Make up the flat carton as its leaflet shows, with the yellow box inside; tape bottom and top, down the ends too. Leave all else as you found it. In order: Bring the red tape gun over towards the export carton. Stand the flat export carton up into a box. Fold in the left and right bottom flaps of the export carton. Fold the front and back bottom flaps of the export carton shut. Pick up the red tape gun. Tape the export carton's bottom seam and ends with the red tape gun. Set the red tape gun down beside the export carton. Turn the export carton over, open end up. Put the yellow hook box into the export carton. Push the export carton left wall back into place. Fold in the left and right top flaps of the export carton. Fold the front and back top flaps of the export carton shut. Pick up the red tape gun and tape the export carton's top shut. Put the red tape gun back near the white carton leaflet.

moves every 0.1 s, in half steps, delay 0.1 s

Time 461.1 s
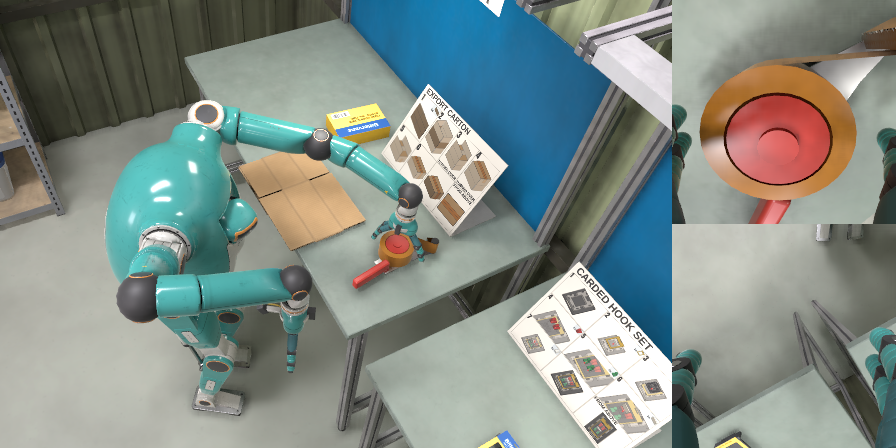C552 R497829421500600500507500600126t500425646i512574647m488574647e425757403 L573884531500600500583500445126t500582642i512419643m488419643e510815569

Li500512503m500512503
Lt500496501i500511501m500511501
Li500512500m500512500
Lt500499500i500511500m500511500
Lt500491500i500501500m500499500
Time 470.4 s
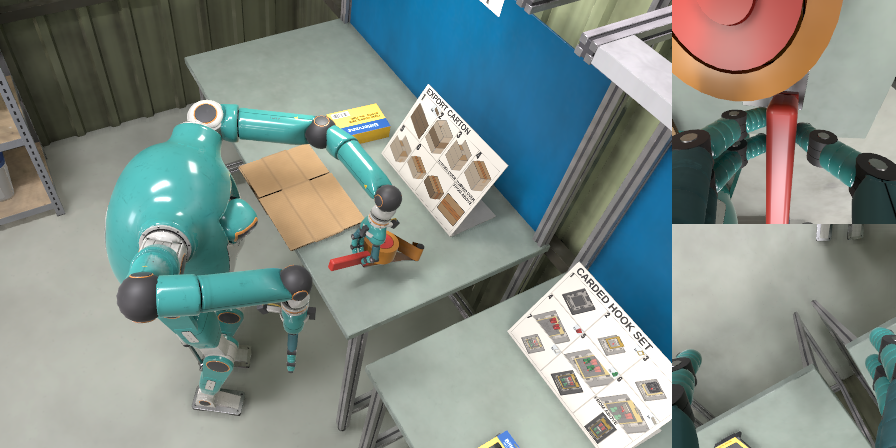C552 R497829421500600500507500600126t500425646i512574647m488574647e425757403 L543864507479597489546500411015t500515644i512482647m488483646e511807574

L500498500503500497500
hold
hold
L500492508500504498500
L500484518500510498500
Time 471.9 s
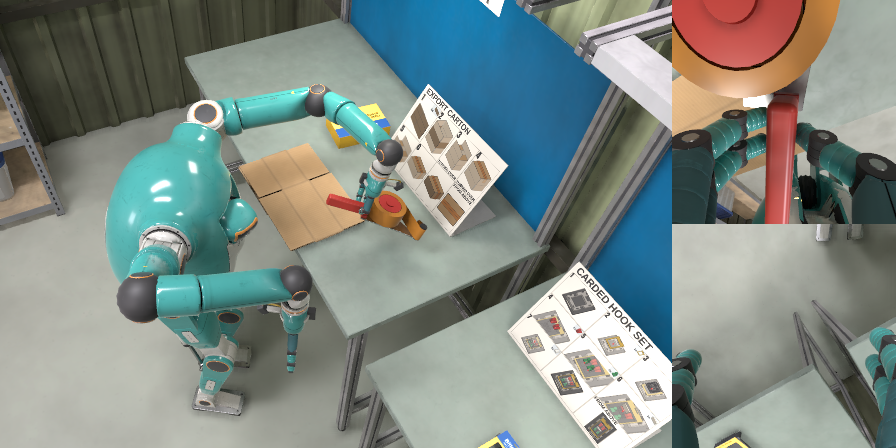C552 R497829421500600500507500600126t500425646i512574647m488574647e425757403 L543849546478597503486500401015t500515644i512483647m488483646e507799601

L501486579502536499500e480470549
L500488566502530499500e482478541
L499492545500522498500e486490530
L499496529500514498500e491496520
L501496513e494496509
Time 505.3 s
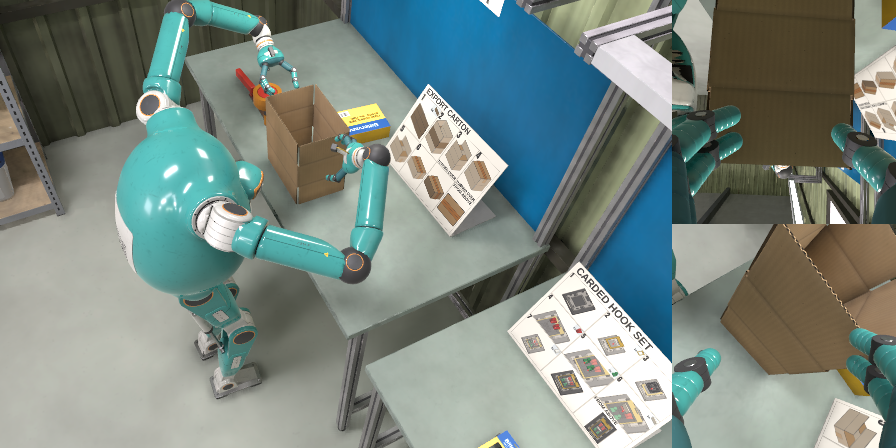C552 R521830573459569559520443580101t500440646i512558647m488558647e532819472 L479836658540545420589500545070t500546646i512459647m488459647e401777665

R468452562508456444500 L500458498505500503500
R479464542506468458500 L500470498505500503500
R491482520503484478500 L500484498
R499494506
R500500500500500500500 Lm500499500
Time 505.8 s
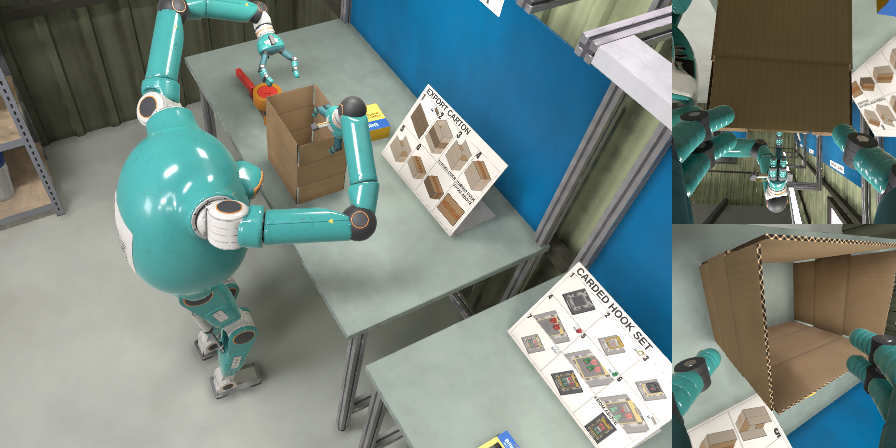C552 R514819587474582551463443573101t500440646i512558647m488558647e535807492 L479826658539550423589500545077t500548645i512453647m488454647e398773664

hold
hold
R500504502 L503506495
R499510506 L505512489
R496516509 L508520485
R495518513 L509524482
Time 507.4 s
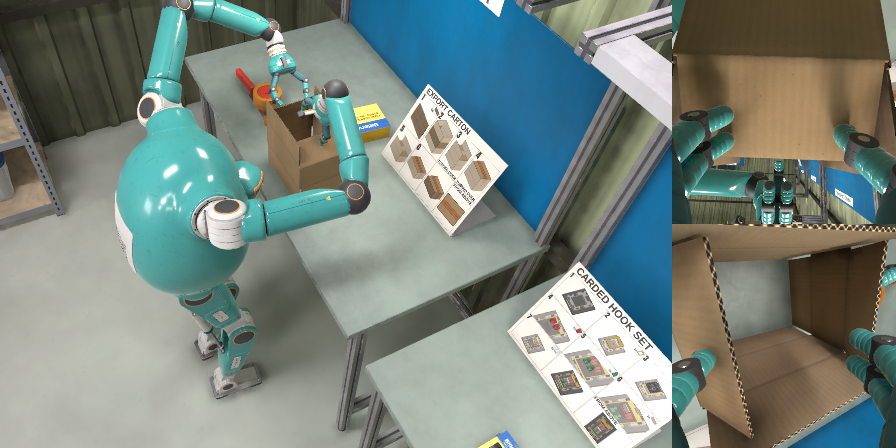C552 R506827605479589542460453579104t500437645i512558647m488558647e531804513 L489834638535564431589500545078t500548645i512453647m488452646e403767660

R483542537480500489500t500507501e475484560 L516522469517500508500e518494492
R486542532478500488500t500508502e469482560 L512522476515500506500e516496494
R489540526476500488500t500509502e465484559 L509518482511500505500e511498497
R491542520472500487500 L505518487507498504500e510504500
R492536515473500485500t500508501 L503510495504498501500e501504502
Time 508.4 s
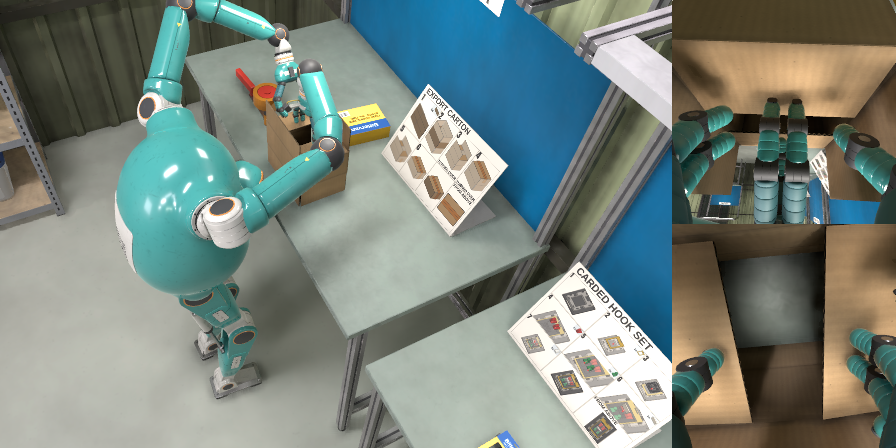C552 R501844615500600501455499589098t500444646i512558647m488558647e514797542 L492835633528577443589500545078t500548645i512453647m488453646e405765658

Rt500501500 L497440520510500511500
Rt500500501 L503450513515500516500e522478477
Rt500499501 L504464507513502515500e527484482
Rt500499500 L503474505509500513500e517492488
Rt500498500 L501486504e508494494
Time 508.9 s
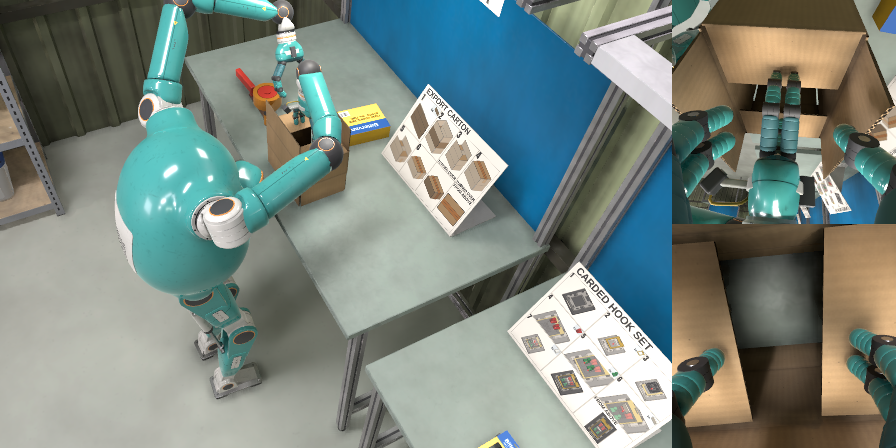C552 R501845615500600500455500589097t500444646i512558647m488558647e514797542 L491821637520585450589505545078t500548645i512453647m488453646e407760654

Le501496496
Rt500497500
Rt500497499
Rt500497499
Rt500497499
L502502500
hold
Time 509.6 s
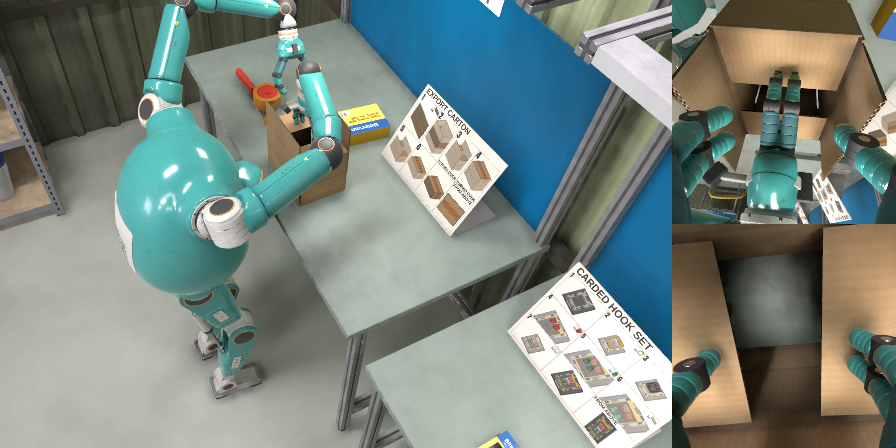C552 R501845615500600501455500589100t500441645i512558647m488558647e514797542 L491819638518586452589507545078t500548645i512453647m488453646e408759653

Rt500498500i500502500
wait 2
L500500500t500509500i500492500m500492500
L499500498t500516500i500483500m500483500e496510507
L499500496500498500500t500523500i500477500m500481501e496510509
L499502496t500524497i500474496m500474496e496508507
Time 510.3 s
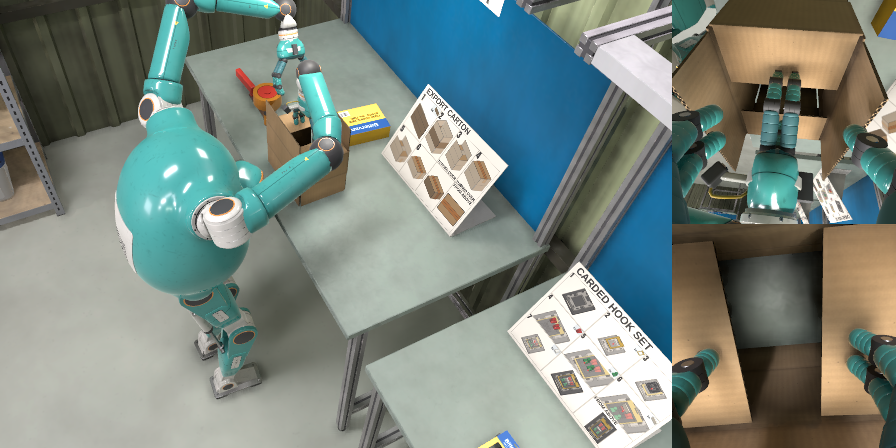C552 R501845615500600500455500589101t500440645i512558647m488558647e514797542 L491819637518586452589507545102t500560646i512441647m488441647e407760654

L501498494500496500500t500526490i500474490m500473490
Rt500500501i500502499 L501504494t500523487i500474485m500471485
L504514499499498504500t500521484i500477485m500476485
L506528501497500505500t500515488
L500534498497500505500
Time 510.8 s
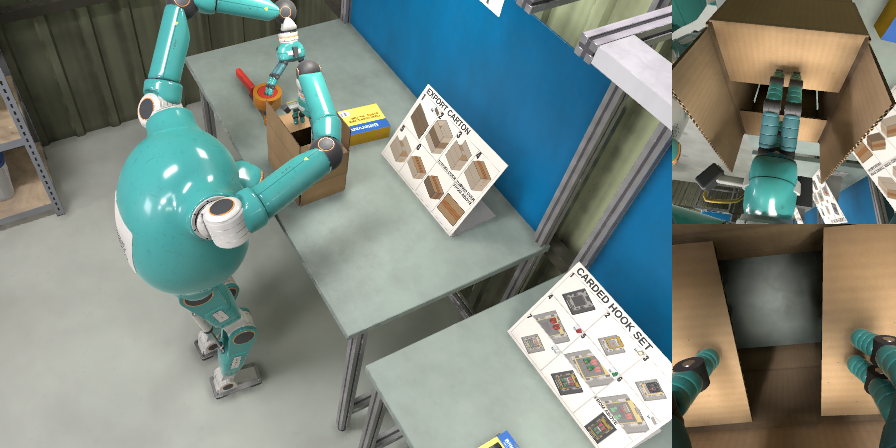C552 R501845615501600500455500589102t500440646i512559646m488558647e514797542 L491821636517586452588509547126t500597631i512402632m488401632e407761655

Ri500499501 L493530494497500505500
Rt500501500 L483518492500500502500t500501499
Rt500501499 L480510491503500497500
L489512495507500489500
L502516500508500483500
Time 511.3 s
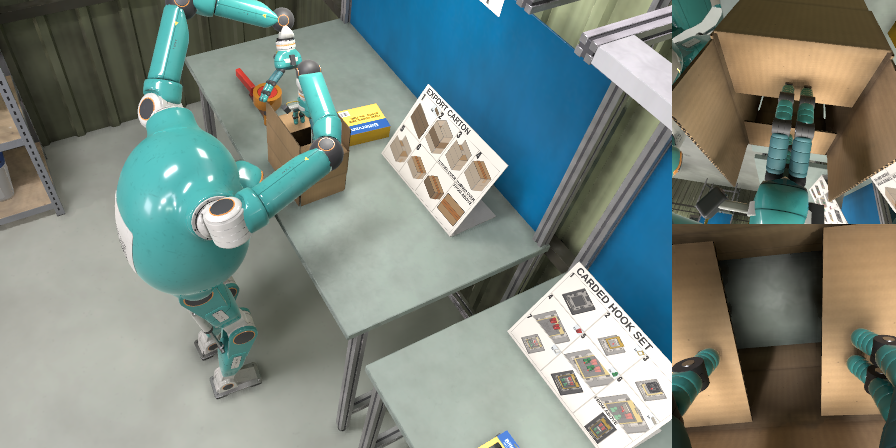C552 R501845615501600500455500589102t500440645i512559647m488558647e514797542 L488828634518586453588507547126t500602626i512398629m488398629e405762656

Ri500498500 L507514504505500487500
Rt500502500 L507508506504500493500
L505504503
Rm500499500
Rt500502501
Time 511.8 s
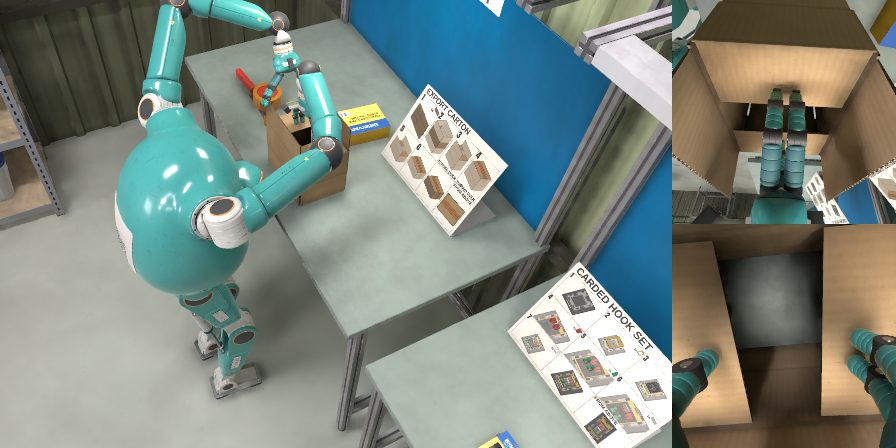C552 R501845615500600500455500589102t500440645i512559646m488559646e514797542 L490829635524586456588500547126t500602626i512397628m488398629e403763657

hold
Lt500491509i500500501m500505505
Rt500503501i500498501 Lt500485513m500517512
Lt500476517i500500501m500522515
Lt500486509i500507506m500520512
Lt500480510i500513510m500524511
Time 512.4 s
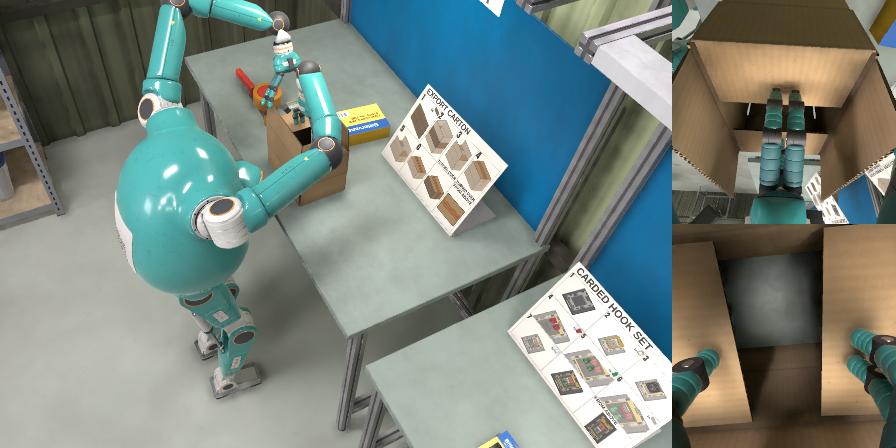C552 R501845615501600500455500589101t500440646i512559647m488558647e514797542 L490829635524586456588500547126t500586639i512397628m488410638e403763657

Lt500473511i500516512m500524510
Lt500471511i500508506m500525509
Li500515509m500525507
Ri500498500 Li500524511m500526506
Li500519509m500526506
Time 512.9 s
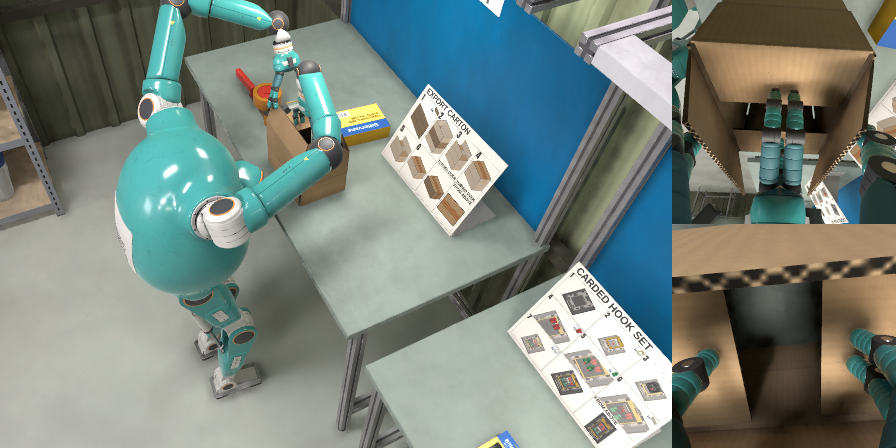C552 R501845615500600500455500589101t500440646i512558647m488558647e514797542 L490829636524586456588500548123t500564650i512418644m488430647e403763657

Rt500504500m500501500 Li500512504m500526504
Li500509502m500526503
Lt500492502i500506501m500526502
Li500505501m500526501
Rt500502501
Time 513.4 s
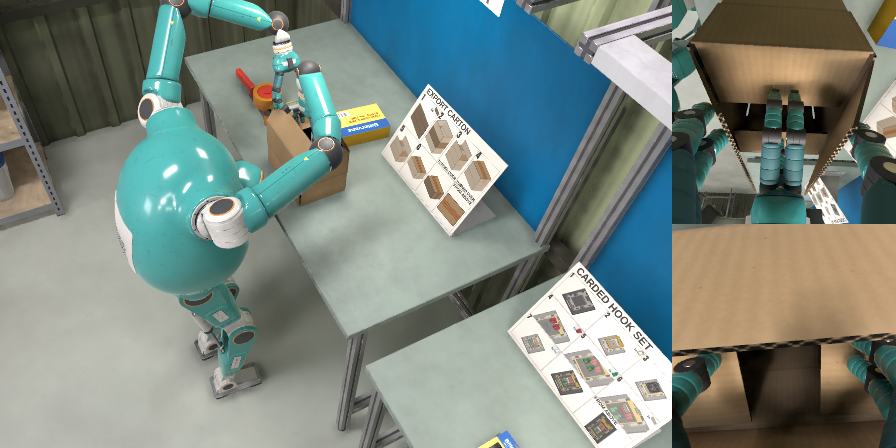C552 R501846615500600500455500589099t500442645i512558646m488558647e514797542 L490829635525586456588499548101t500561651i512437651m488448652e403763657

hold
Rt500501501 Lt500513495i500492495m500479495
L502510499t500514495i500499495
L502518499m500481495
L500520500t500496501i500498500m500498499
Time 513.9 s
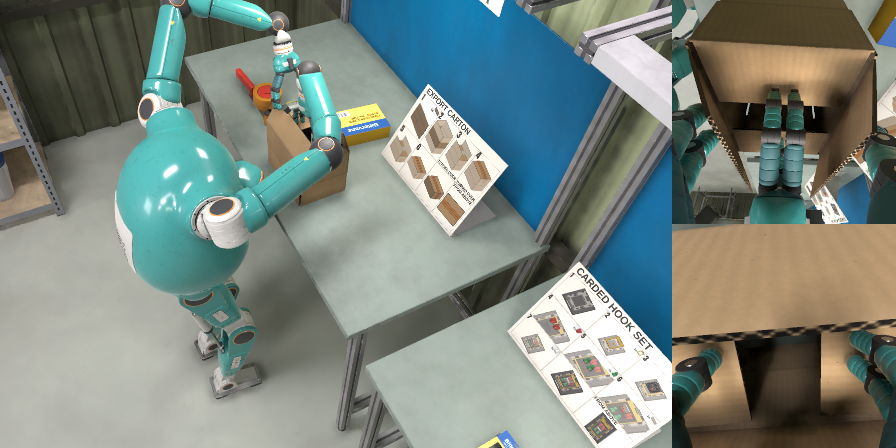C552 R501845615500600500455500589099t500442646i512558646m488558647e514797542 L490830635524586456588499548122t500574646i512434647m488436648e403763657

Rt500500499 L500518502t500491502
L500520502t500490502i500505503m500505501
Rt500499500i500499501m500499500 L500520502i500511503m500506501
L498518501t500493502i500512503m500507501
Lt500492502i500512503m500506501
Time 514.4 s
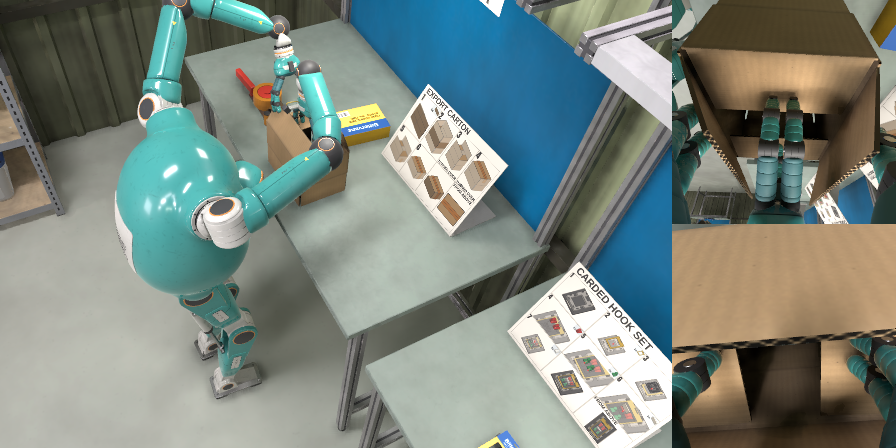C552 R501845615500600501455500589099t500442646i512558647m488558647e514797542 L490833635524586456588500547120t500571646i512431647m488437648e404764657

hold
Rt500499500m500501500
hold
Rt500498500 Lt500492502m500502500
hold
hold
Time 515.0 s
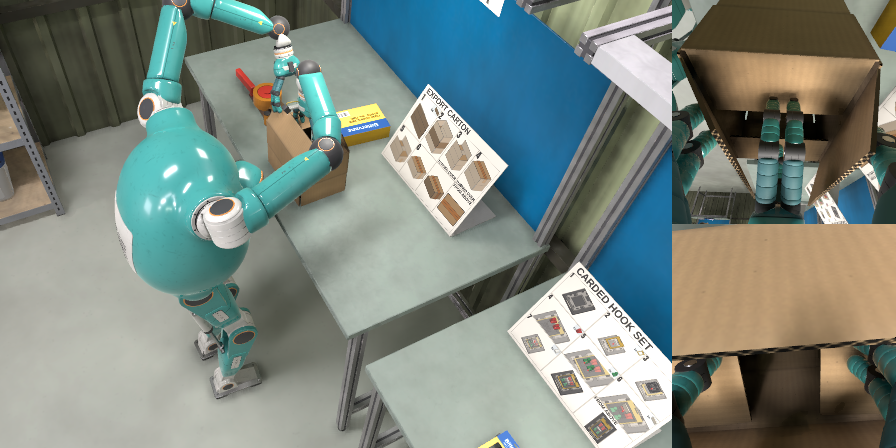C552 R501845615500600501455500589099t500442646i512558647m488558647e514797542 L490833635524586456588500547117t500570646i512432647m488439648e404764657

Rt500498499
Ri500500499
hold
hold
Rt500499500
Rm500499500
hold
Li500511503m500501500
Ri500501501
hold
Rt500500501
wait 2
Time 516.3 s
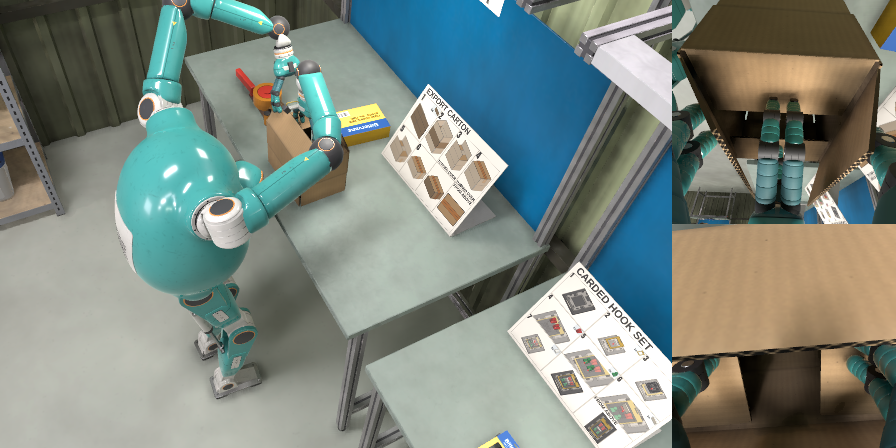C552 R501845615500600501455500589101t500440646i512558647m488558646e514797542 L490833635524586456588500548117t500569646i512433647m488439647e404764657

hold
Ri500501500
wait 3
Rt500500499
hold
hold
Ri500501499
hold
hold
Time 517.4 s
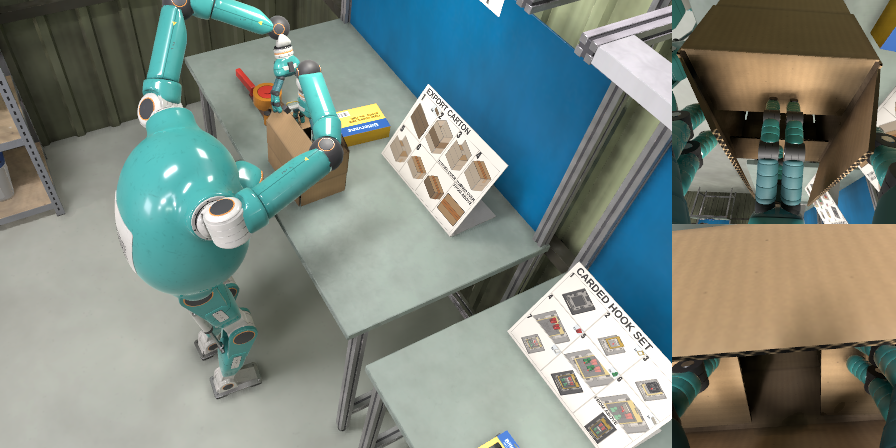C552 R501845615500600500455500589101t500440645i512559646m488558646e514797542 L490833635524586456588500548117t500569646i512433647m488439647e404764657

Ri500501500
Lt500492503
Rt500500501i500500501
Rm500500501
hold
Ri500499500
hold
Rt500501500m500500499
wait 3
R502486499
R503464497500498502500
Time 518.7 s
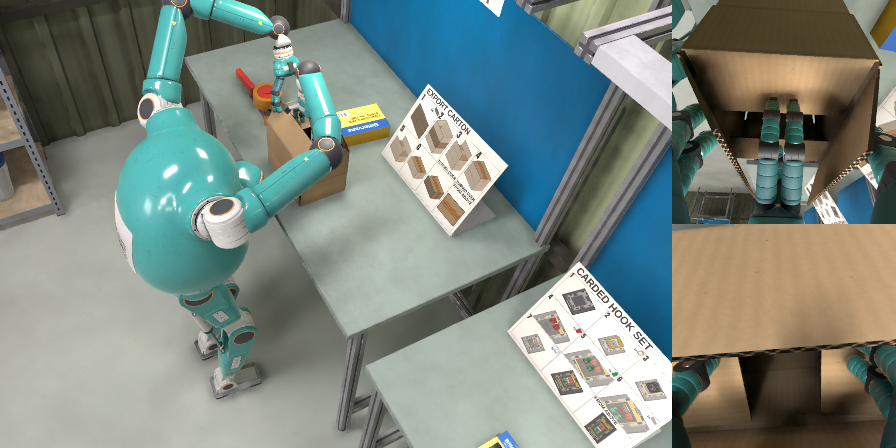C552 R501845615500600500455500589100t500441646i512558646m488558646e514797542 L490833635525586456588499548116t500569647i512433648m488439647e404764657

R501434496500496500500
R503410497502492499500
R506414500510478494500
R514438503518460486500 L498512500
R520464511529438476500e529482458 L496516499i500508503
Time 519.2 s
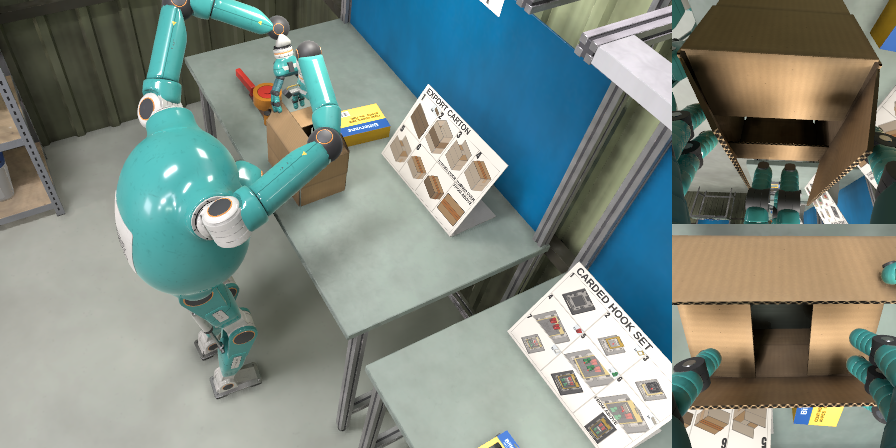C552 R502826614503600506444497583100t500441646i512558647m488558646e513788541 L490833635525586456588499548116t500569647i512433648m488439647e404764657

R523480516536422470500e541500444 L492518498
R522488518538416462500e544514441 L492522498
R518484519536418453500 L492522498
R512488517532422446500 L492526498t500492502i500511502
R508486516531426440500 L494528499
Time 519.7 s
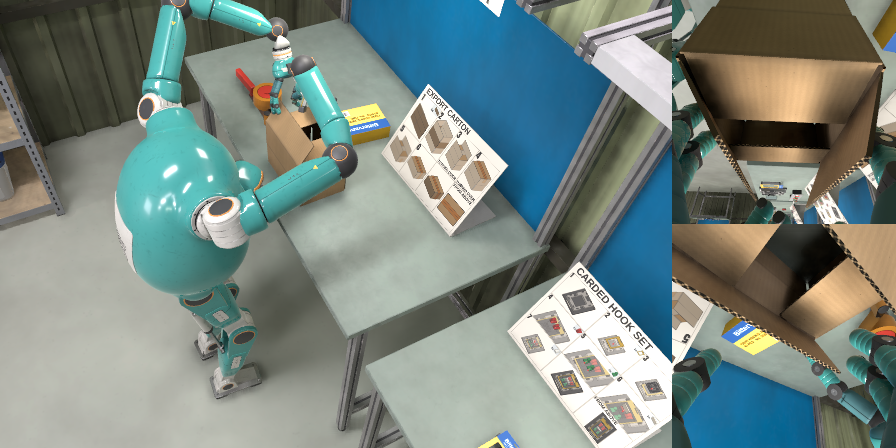C552 R507820620519587546403509523100t500441646i512558647m488558646e522788527 L489834635525586456588499548118t500570647i512431648m488439647e403764658

R502486515529432433500 L496528499
R497486514527438426500 L496526499t500491502i500506502m500503501
R491488510524446419500 L496524501t500495501i500503501m500500501
R488488507523452415500
R483488504522458413500
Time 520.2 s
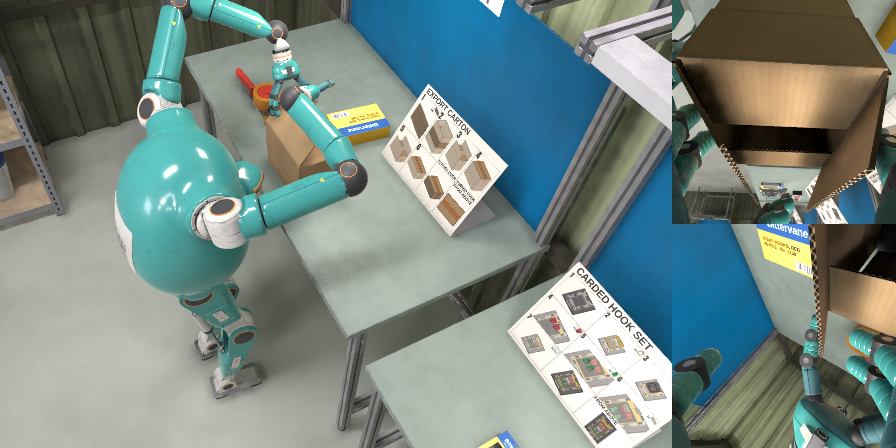C552 R506814624531548582440577478100t500441646i512558647m488558646e529791513 L489837634525586455588499548125t500574645i512428646m488436647e403764658

R481488501521466415500
R485490502517476432500
R489494501512486453500
R495496503506492477500 L498516501
hold
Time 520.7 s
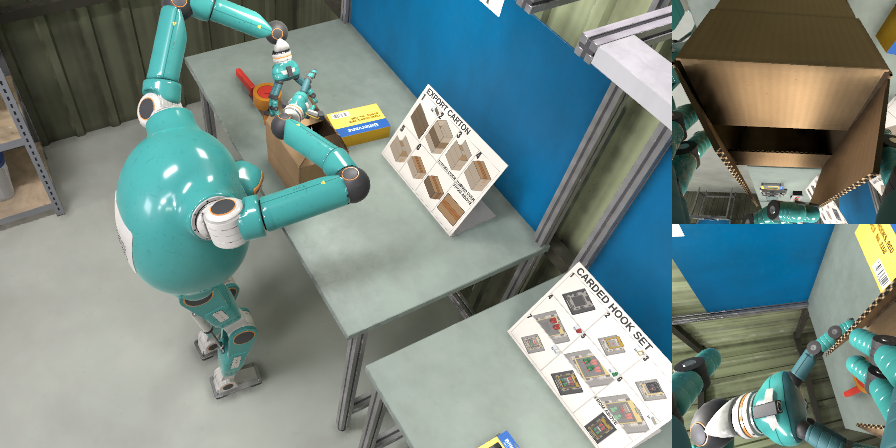C552 R502812624531519593493598482100t500441646i512558647m488558646e530793511 L489837634525586455588499548126t500574644i512428646m488435647e403764658

hold
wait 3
R503502503
hold
hold
hold
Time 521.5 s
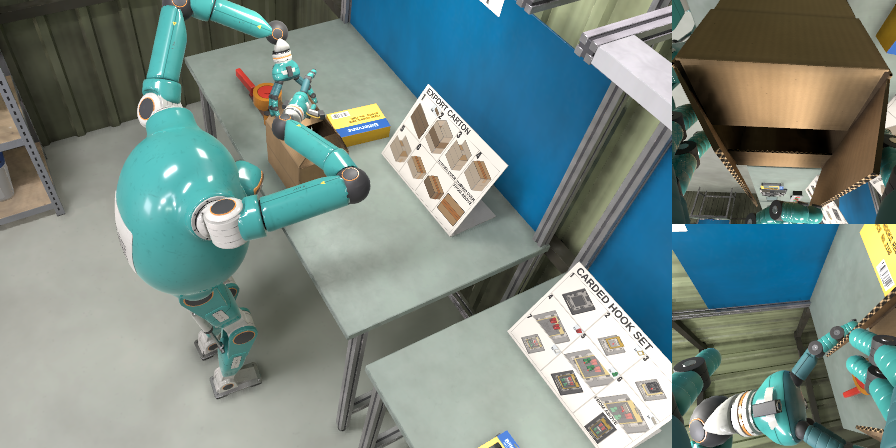C552 R503811624531519593494598482100t500441646i512558647m488558646e530793511 L489837634525586455588499548126t500574644i512428646m488435647e404764658

L498506501
L498496501
L500488502
L500480502
hold
L500496500
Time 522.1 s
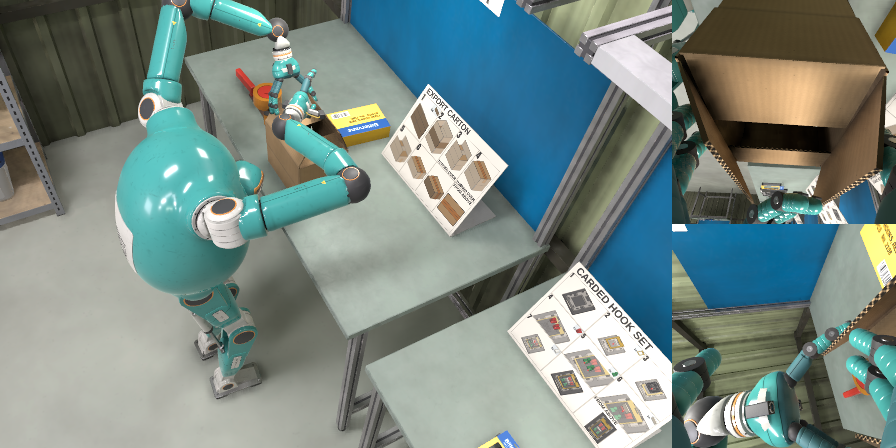C552 R503811625531519593494598482100t500441646i512558647m488558646e530793511 L489834635524586456588500547126t500574645i512428646m488434647e403764657

hold
hold
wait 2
Lt500492501i500510502m500511501
Li500511502m500513502
Lt500491502m500512501
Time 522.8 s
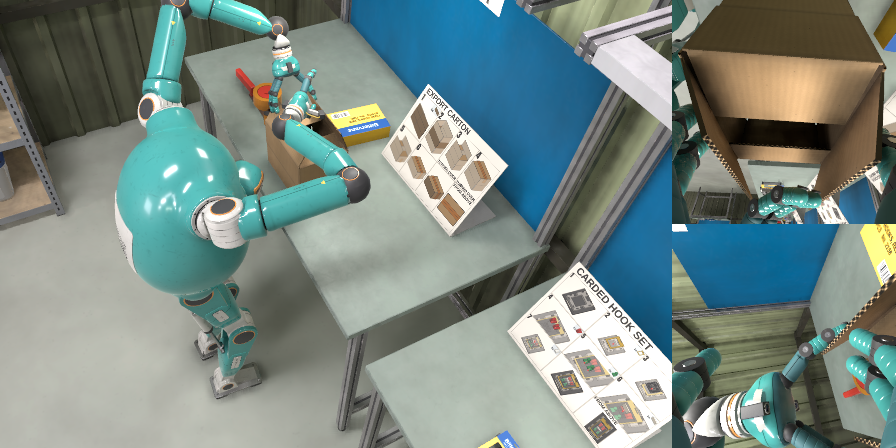C552 R503811624531519593494598482100t500441646i512558647m488558646e530793511 L489833635524586456588500547123t500573645i512430646m488437647e403763657

Li500507501m500508501
Lt500490503
Lm500506501
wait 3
Rt500505502i500498501m500498502
Rt500529507i500483505m500487506
Rt500554505i500469509m500469509
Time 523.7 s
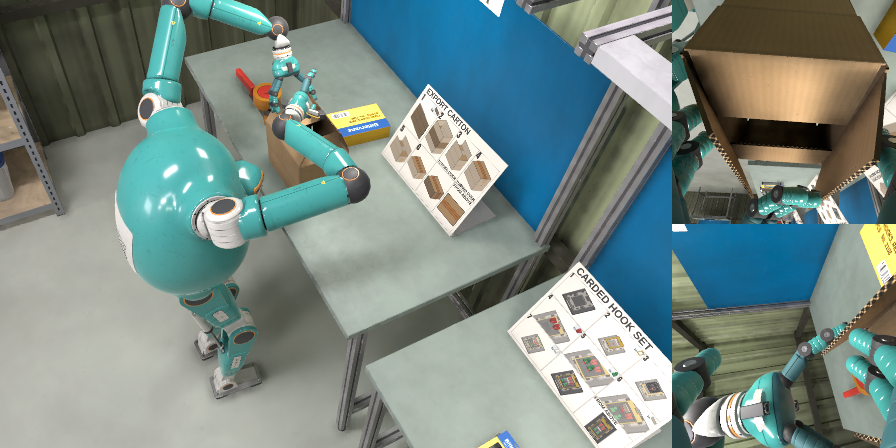C552 R503811624531519593494598482098t500442646i512558647m488558647e530793511 L489833635524586456588500547121t500573644i512432646m488439647e403764657

Rt500572494i500461508m500458507
Rt500570479i500466504m500465504
Rt500547479
Rt500525484m500488499
Ri500490499m500490499
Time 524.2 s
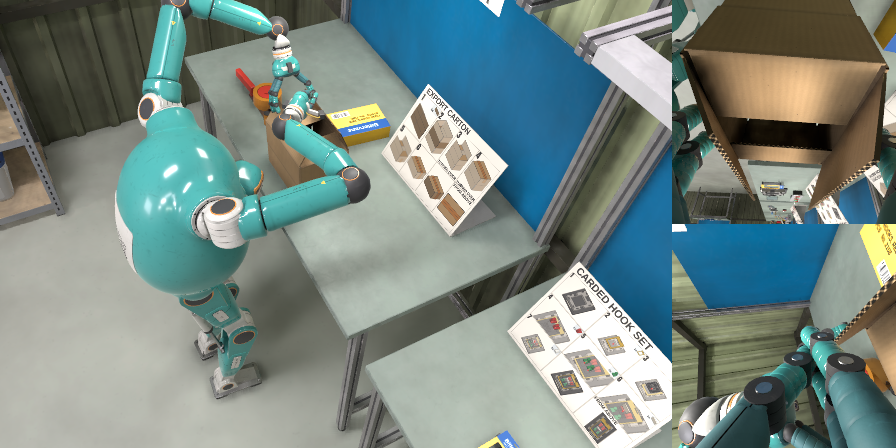C552 R503812624531519593494598482000t500520644i512523658m488523657e530793511 L489833635524586456588500547121t500573644i512432646m488439647e403764657

Rt500516489i500487498m500488498
R495502497t500517488
R483504492500502500500t500516489
R472508487t500517488
R465510483500502500500t500516489i500488498
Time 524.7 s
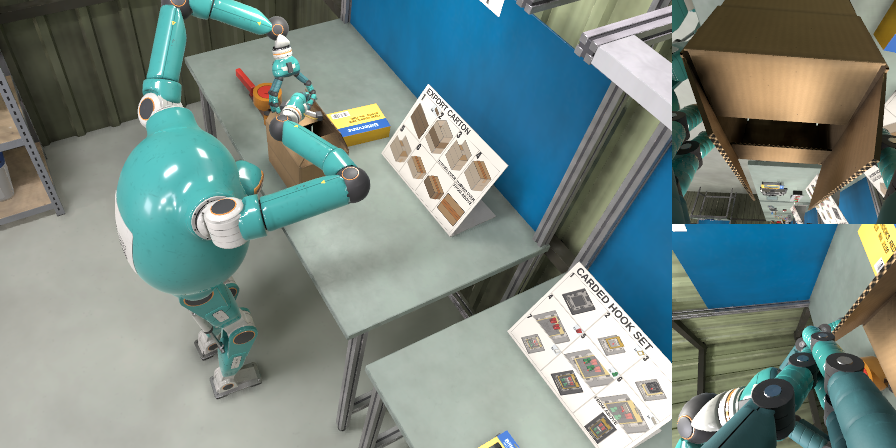C552 R501812623532519593493598482000t500522643i512523658m488523657e530793511 L489833635524586456588500547121t500573644i512432646m488439647e403764657

R466512481500504500500t500517488
R471514485t500516489i500487498
R480518491t500517488m500487498
R495522497t500515489
R503522503t500517488
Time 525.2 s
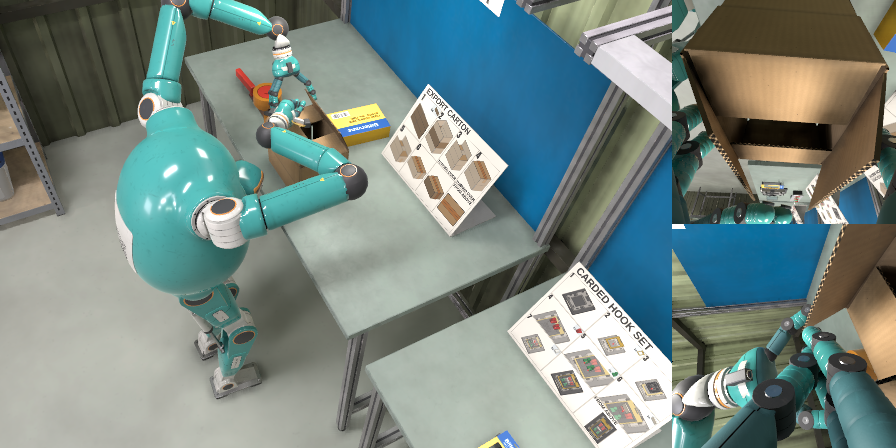C552 R493816619533519592493598482000t500522643i512523657m488523657e529795516 L489833635524586456588500547121t500573644i512432646m488439647e403764657

R509516504t500516489
R511512505t500518487
R511508505t500515489
R507504504t500517488
Rt500516489
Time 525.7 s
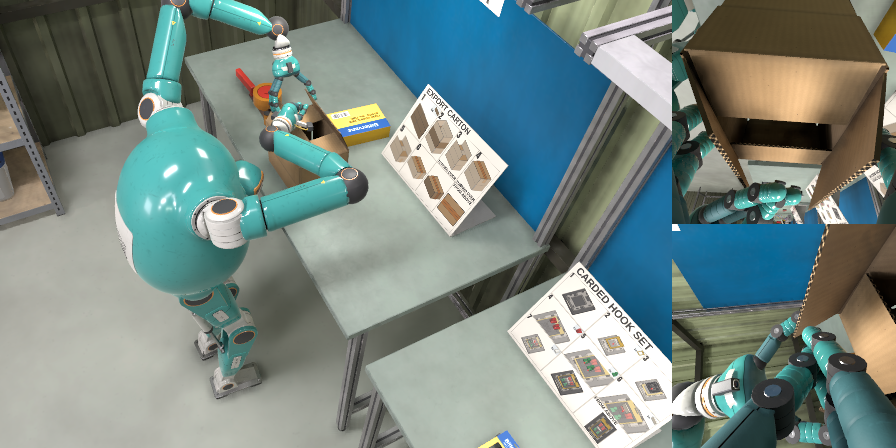C552 R496820621533519592493598482000t500522643i512523657m488523657e530799515 L489833635524586456588500547121t500573644i512432646m488439647e403764657

Rt500518487
Rt500515489
Rt500517488
Rt500515489
Rt500517487
R498500500t500516489
Rt500518487
Rt500516489
Rt500517488
Rt500515489
Rt500516488
R500504500t500515489
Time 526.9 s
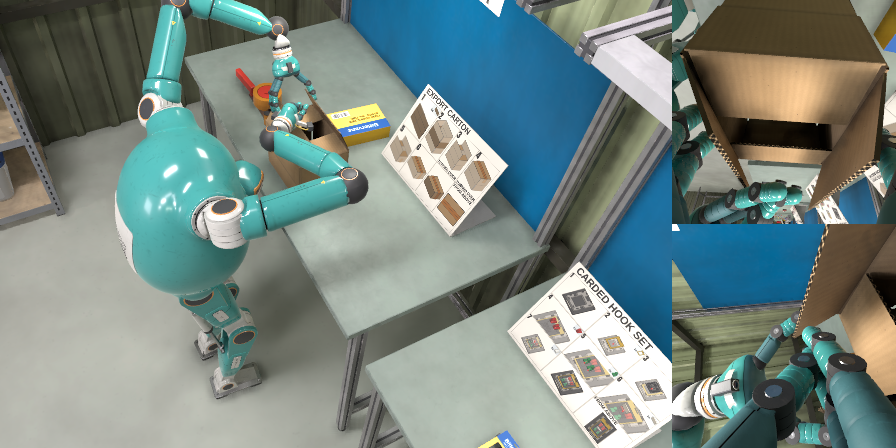C552 R496820621533519592493598482000t500522643i512523657m488523657e529799515 L489833635524586456588500547121t500573644i512432646m488439647e403764657

R502510500t500517487
R503512503t500516489
R503510503t500518487
R501506502t500516489
Rt500517488m500487498
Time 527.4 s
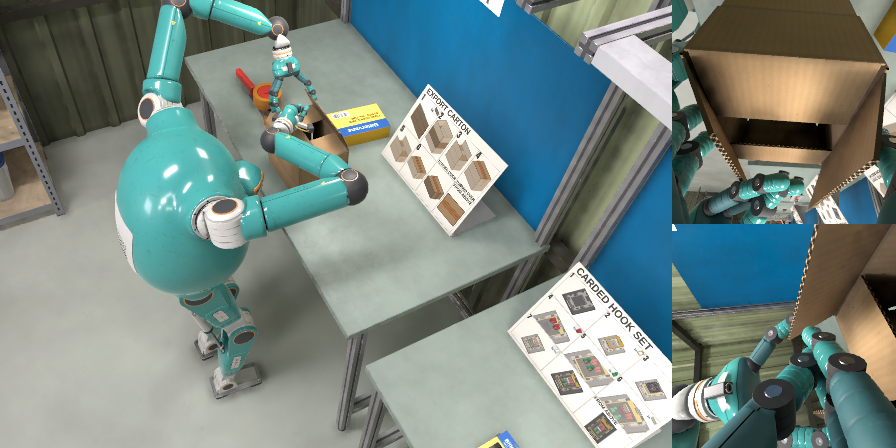C552 R496822621533519592493598482000t500523643i512523657m488523657e530800515 L489833635524586456588500547120t500572644i512432646m488439647e403764657

Rt500515490m500485498
Rt500517488m500483497
Rt500514490m500481497 Lt500493502i500504501m500505501
R502500500t500516488m500480496 L497502497t500498500i500501500m500502500
Rt500515490m500478496 L491504496t500501500i500499500m500499500
R502500500t500518487m500487498 L487506493t500502500i500498500m500498500e486508507
